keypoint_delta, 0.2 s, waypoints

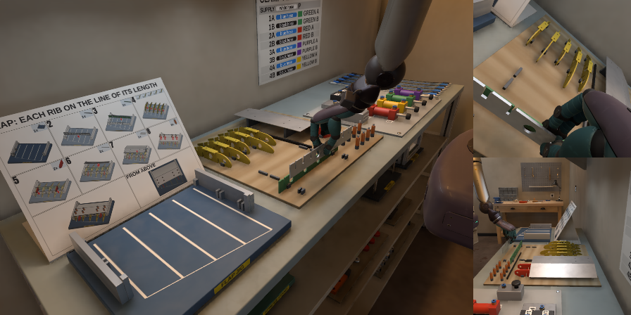R 201 359 716, 0 100 0, -73 0 68, 0, tips 15 41 124, 25 53 124, 6 52 126, -10 42 56, -22 42 51. Base. Camera 444, -3 46 89, 100 7 0

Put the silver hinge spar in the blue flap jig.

R435482449500501500500501500t504529485i496488494m499485490r501499501l500500500 B500500500
